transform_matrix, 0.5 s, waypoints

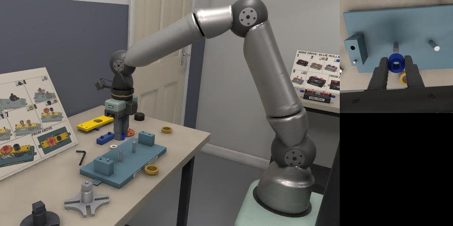R 532 111 975, 0 0 -100, 0 -100 0, 24. Camera 52 833 1360, 38 -86 -33, -90 -43 8
matrix: 1.000 -0.002 -0.002 0.532 -0.002 -1.000 0.005 0.111 -0.003 -0.005 -1.000 0.975; gripper: 0.024

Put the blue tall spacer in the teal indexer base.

matrix: 1.000 -0.008 0.003 0.534 -0.008 -1.000 -0.003 0.112 0.003 0.003 -1.000 0.942; gripper: 0.019
